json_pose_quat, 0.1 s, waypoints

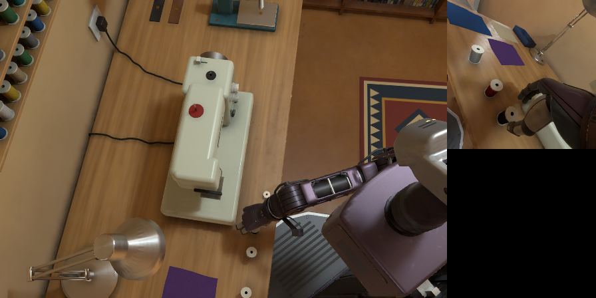R 233 136 72, 0 0 -100, 34 94 0, 44, tips 13 11 105, 20 68 105, 5 68 105, -8 34 56, -18 33 50. Camera 98 265 1253, 30 -16 -94, -59 -81 -5
{"arm": {"position": [0.233, 0.136, 0.072], "rotation": [0.001, -0.174, -0.985, 0.001], "gripper": 0.044, "thumb": [0.013, 0.011, 0.105], "index": [0.020, 0.068, 0.105], "middle": [0.005, 0.068, 0.105], "ring": [-0.008, 0.034, 0.056], "little": [-0.018, 0.033, 0.050]}}

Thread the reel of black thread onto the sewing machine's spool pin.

{"arm": {"position": [0.236, 0.136, 0.050], "gripper": 0.037, "thumb": [0.013, 0.017, 0.104], "index": [0.020, 0.065, 0.105], "middle": [0.005, 0.065, 0.104], "ring": [-0.008, 0.034, 0.055], "little": [-0.017, 0.033, 0.049]}}
